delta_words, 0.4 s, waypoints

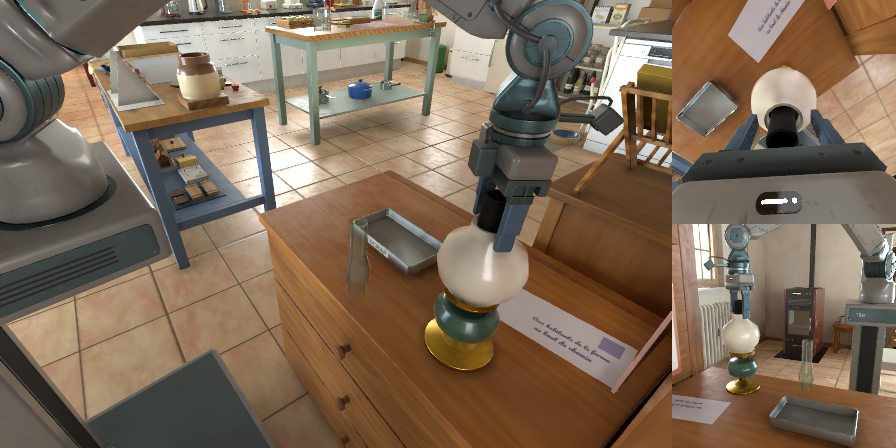R 207 277 398, 0 100 0, -2 0 -100, 75. Camera 533, -1 57 82, 100 1 0

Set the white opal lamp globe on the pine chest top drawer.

R down 8 tipaway 0
